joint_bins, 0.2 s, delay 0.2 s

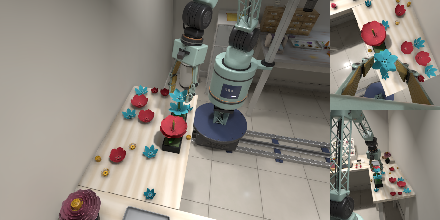R joints 29 17 126 0 26 0, 576 -302 206, 18 -10 -98, -49 -87 0, 88. Torso joints 22. Base. Camera 1278 -208 788, -69 -17 -70, -23 97 0

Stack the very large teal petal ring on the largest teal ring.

128 130 129 128 125 128 120 128 128 128 128
